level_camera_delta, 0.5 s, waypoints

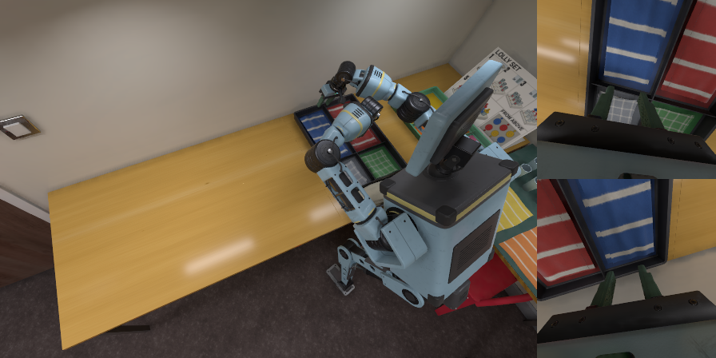R 307 1002 942, -23 97 9, -89 -17 -42, 40. L 390 1000 728, -15 99 0, 90 14 41, 43. Base. Camera 1943, 4 89 46, 100 -4 0

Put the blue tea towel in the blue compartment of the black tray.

R499500500500500500500 L500501501500500500497 B506536501
